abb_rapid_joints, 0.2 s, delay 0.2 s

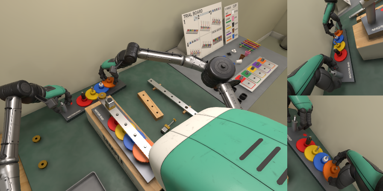R joints 134 27 -108 73 97 -52 24, 726 -73 70, 4 2 -100, 92 40 4, 42, tips 15 18 125, 24 75 125, 7 75 125, -10 41 65, -21 39 59. L joints 108 35 -65 63 97 -77 -34, 705 164 57, 2 1 -100, -50 87 0, 33, tips 15 -22 125, 24 -70 125, 7 -71 126, -10 -40 66, -22 -40 58. Torso joints 85. Base. Camera 201 189 621, 48 -46 -75, -62 -78 8
T_ROB_R: MoveAbsJ [133.9,27.5,-108.3,72.8,96.9,-52.2,23.5], vmax, fine, tool0;
T_ROB_R: g_MoveTo 41.9;
T_ROB_R: Set_thumb [14.6,18.0,124.6];
T_ROB_R: Set_index [24.1,74.6,125.2];
T_ROB_R: Set_middle [6.6,75.2,125.4];
T_ROB_R: Set_ring [-10.2,41.1,65.2];
T_ROB_R: Set_little [-21.4,38.6,59.3];
T_ROB_L: MoveAbsJ [107.7,34.9,-65.4,62.8,96.5,-77.3,-34.3], vmax, fine, tool0;
T_ROB_L: g_MoveTo 32.8;
T_ROB_L: Set_thumb [15.0,-22.5,124.8];
T_ROB_L: Set_index [23.8,-70.0,125.3];
T_ROB_L: Set_middle [6.7,-70.5,125.6];
T_ROB_L: Set_ring [-10.0,-40.4,65.7];
T_ROB_L: Set_little [-21.7,-39.9,58.2];
Set_torso [85.1];
Set_base [0.0,0.0,0.0];

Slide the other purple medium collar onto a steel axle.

T_ROB_R: MoveAbsJ [134.2,27.3,-107.8,72.2,97.2,-53.0,23.0], vmax, fine, tool0;
T_ROB_R: Set_thumb [14.6,17.9,123.8];
T_ROB_R: Set_index [24.1,74.5,125.2];
T_ROB_R: Set_middle [6.6,75.6,124.7];
T_ROB_R: Set_ring [-10.2,40.6,65.5];
T_ROB_R: Set_little [-21.2,38.8,59.9];
T_ROB_L: MoveAbsJ [108.1,34.8,-65.2,62.6,96.5,-77.7,-34.1], vmax, fine, tool0;
T_ROB_L: g_MoveTo 33.1;
T_ROB_L: Set_thumb [15.2,-22.3,124.8];
T_ROB_L: Set_index [23.8,-69.8,125.3];
T_ROB_L: Set_middle [6.6,-70.6,125.6];
T_ROB_L: Set_ring [-10.1,-39.8,66.1];
T_ROB_L: Set_little [-21.2,-39.3,59.1];
Set_base [-0.1,0.0,0.0];
